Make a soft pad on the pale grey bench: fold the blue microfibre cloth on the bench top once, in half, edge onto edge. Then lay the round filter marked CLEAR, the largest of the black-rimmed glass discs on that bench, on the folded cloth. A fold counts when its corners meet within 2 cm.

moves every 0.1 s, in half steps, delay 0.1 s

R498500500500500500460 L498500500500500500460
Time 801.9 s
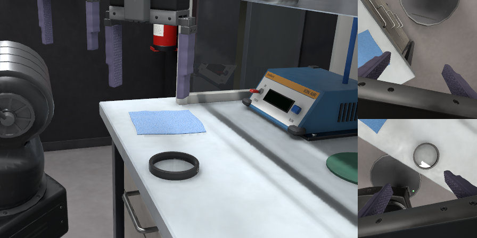C520 R487547404500600500591500458110e422470351 L440541468500600500409500542110e363466433

R493500503500498500460 L498502500500510500460
R496502512500494500460 L510504501500524498460
R500508524500488498500 L521512505500542498500
R497514534502484498460 L527518508502560498460
R491520543502480498460 L531522511502570498460
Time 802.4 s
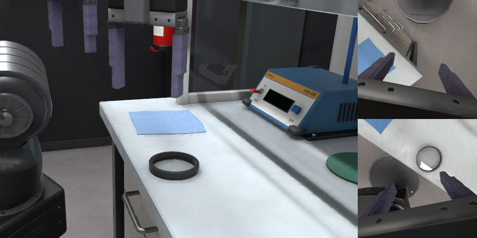C520 R486549408500600500594500465084e425469351 L444544469501600500427500568085e366466434

R491522549502476498460 L531522511502574498460
R490522553502476498460 L531522509500574498460
R490522553502476498500 L533522509500574498468
R490524553502476498500 L533524509502576498500
R490524553502476498500 L533526509502576498500
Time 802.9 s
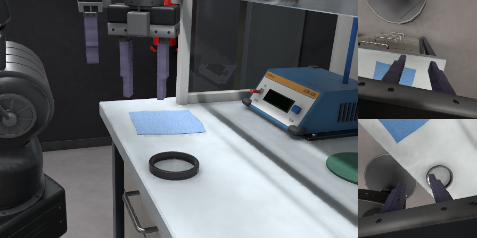C520 R484555423502600501599499487039e436466354 L453551471502600500489500599040e374470439

R490524551502476498500 L531526509500574498500
R490526551502478498500 L533526509500574498500
R491528549502480498500 L533526509503576496500
R491528547502480498500 L535528509503576496500
R491528543502482498500 L535530509502574498500
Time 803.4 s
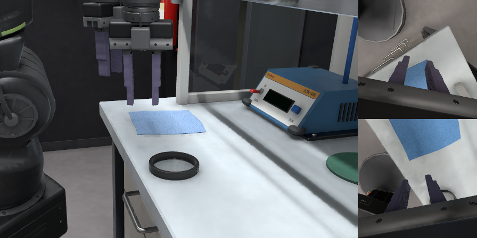C520 R482563437502600503600497508035e451465361 L463558474504600499557498582035e382475446

R492530541502484498500 L537534510500574498500e537528520
R493534535502486500500 L537540510500574498500
R494534527502488500500 L535546509503574496500
R495528518502492498500 L527546508503560496500
R495520507 L518542505500538498500
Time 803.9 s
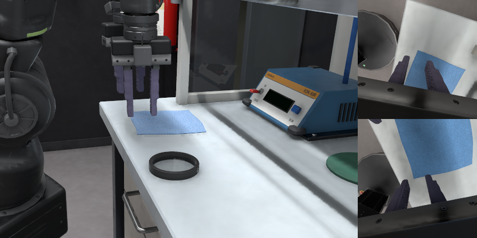C520 R481572445502600504598497520035e462466368 L472569477504600498594497533035e390482451

R496512501 L508528501500518498500
L500512500500506498500
hold
hold
hold
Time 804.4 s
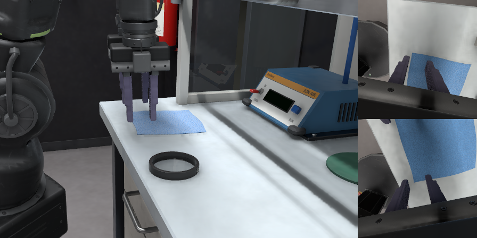C520 R481574446503600504598496520035e464467369 L474574477504600497598497521035e393485454

hold
hold
R496498497 L496496497
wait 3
R498512502500498500500 L496514499
R497528506500496500500 L492528501500498500500
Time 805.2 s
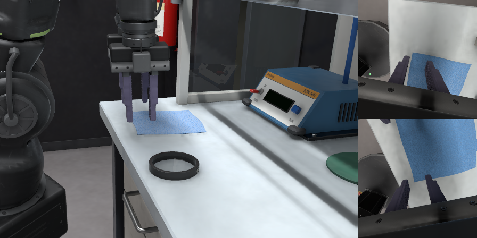C520 R480575446503600504598496521035e465467370 L474575477504600497598497521035e393485454

R497532504 L494532501
R498526502500498500490 L496528499500498500490
R500514498 L500516500
R502504498500500500482 L504504501500500500482
R506500501 L506500501
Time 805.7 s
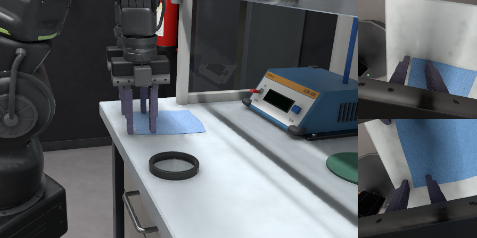C520 R481581447502600504597497523028e470468372 L474581477504600497597497522024e394487454

R508498501500500498481 L506500501500500500490
R508498501 L506500501500500500492
R506498501500500500495 L506500501500500500493
R508500501 L508500501
R508500501 L508500501500500500495
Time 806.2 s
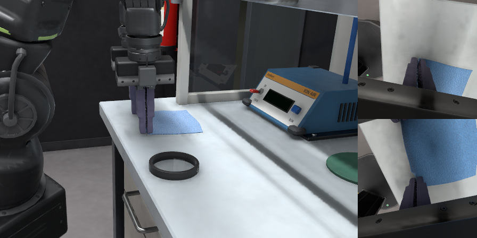C520 R483581447502600504597497523002e471469373 L476581478504600497597497522005e396489455

hold
hold
hold
R492484497 L492486499
R486470496 L486472498
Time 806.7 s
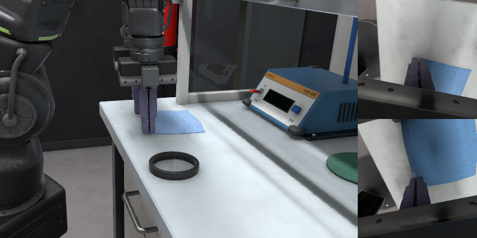C520 R484580447502600504597497522002e470469372 L477580478504600497598497522002e396489455

R475462494 L477460494
R467460491 L469458491
R459462490 L457462490
R455466489 L455466489
R473468494 L473468494
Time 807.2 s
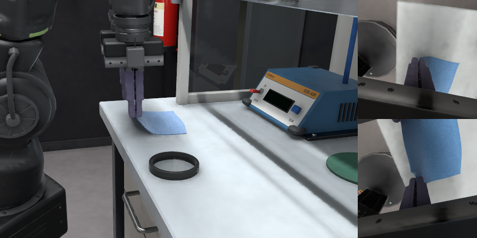C520 R476571446503600504597496522002e462466368 L469571476504600497597496522002e389483453

R496472497e481496495 L498472500
R518486503 L519488505
R528502504 L527502506
R520506503 L518504503
hold
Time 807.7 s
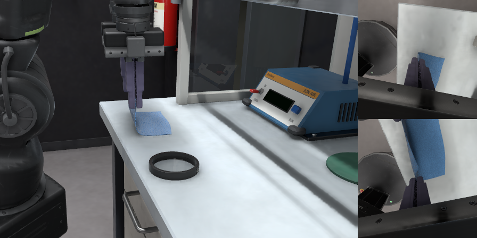C520 R479567446502600504597497522002e460466367 L471568477503600497598497522002e390483453

L498498498502500498500
L498498500
R498498500
hold
hold
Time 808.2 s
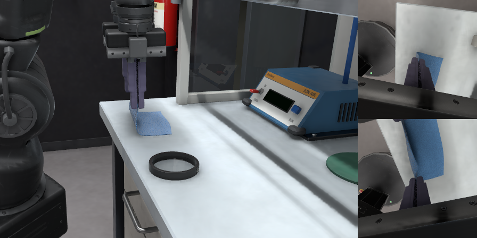C520 R478567446502600504597497523002e460466367 L471567477504600498597497522002e390482453

R506502499500502498500 L508502499
R518508501 L520506501500502498500
R526514502500502498500 L526512502
R528518502500502498500 L528518504500502498500
R524520504 L526522504500502498500
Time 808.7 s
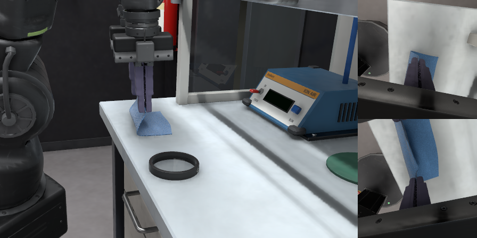C520 R483570447504600504598495521002e462466368 L476570478505600497598496521002e393485453

R520522503500502498500 L522524503500502498500
R514522500 L516522502
R508520499500502500521 L510520501500502498522
R504512501 L506512501
R502502500
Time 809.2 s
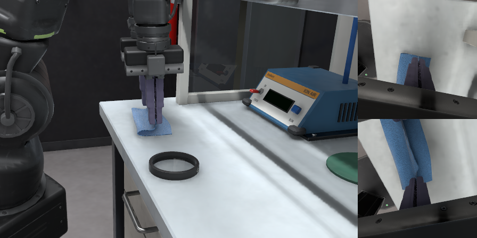C520 R488576447504600504598495520002e469468371 L482576478506600497598495519002e399490454

R502498500 L502498500
R502498500 L502498498
R504500501 L504500499
R508502501 L508502501
R518504503 L518504503
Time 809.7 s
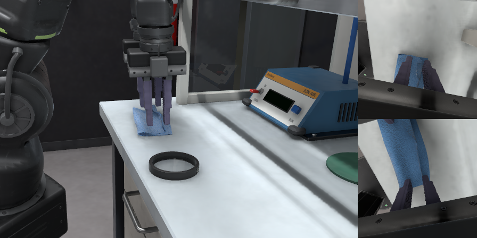C520 R490577448504600504598495520023e470468372 L483577479506600497598495519024e401492455

R526504504 L526504504
R528504504 L530504504
R528504504 L527504506503500496500
R526508504 L523508506503500494500
R519510505 L519508505501498492500
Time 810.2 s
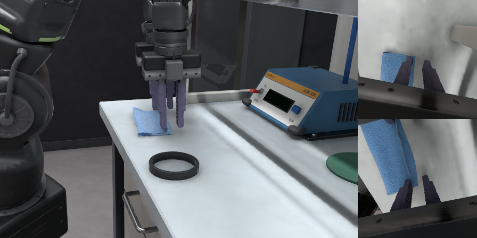C520 R498579449504600504598495520023e476471374 L491579480507600498598493519024e407499454

R510506501 L512506502
R502500500 L502502500501500496500
hold
hold
hold
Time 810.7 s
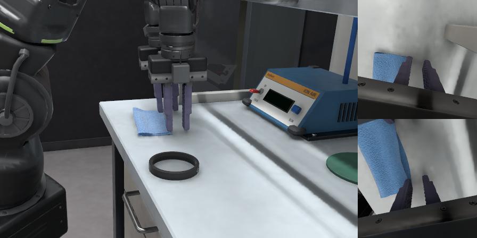C520 R499580450504600504598495520023e477471375 L493580481511599499598490520024e407499455

hold
R495482495500502498500 L490482500498500500500
R494464489500504500500 L480468501494500499500
R488456474502512500500 L463460503488500498500
R486458457502522500540 L451462503484500498540
R483466441500528502540 L441464505481498495540
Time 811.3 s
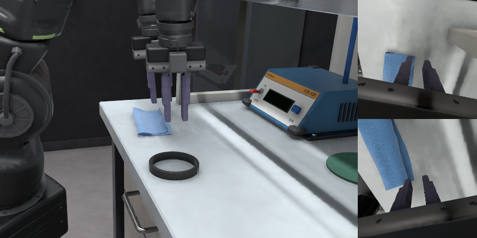C520 R498571444505600505599495510023e466467370 L486572481512599491597490520024e400494458

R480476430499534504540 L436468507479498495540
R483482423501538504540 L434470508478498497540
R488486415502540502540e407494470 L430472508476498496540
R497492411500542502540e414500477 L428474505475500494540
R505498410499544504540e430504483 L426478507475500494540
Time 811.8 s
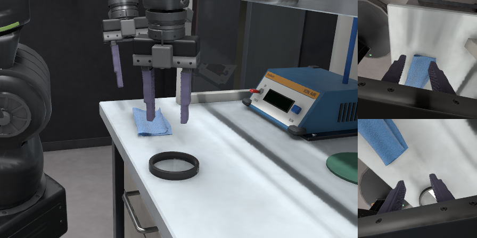C520 R495567423504600505597498474061e442465361 L468565484517594470597490524058e383488465

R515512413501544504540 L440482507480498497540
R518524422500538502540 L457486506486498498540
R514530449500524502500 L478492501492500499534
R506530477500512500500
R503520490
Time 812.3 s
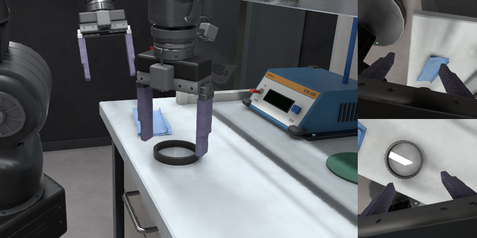C520 R498572407502600505586501448101e435465360 L459562485519590460596491526099e375486468

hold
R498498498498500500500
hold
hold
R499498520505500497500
